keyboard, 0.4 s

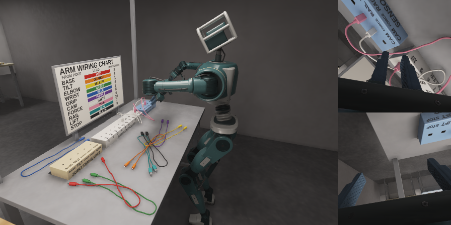R -2 391 1627, -61 76 19, -30 0 -95, 110. L -116 469 1319, -58 75 32, 17 49 -85, 22. Base. Camera 598, 1 39 92, 100 -3 0

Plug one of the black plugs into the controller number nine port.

L> a7 r2 s101 i16 q20 l17
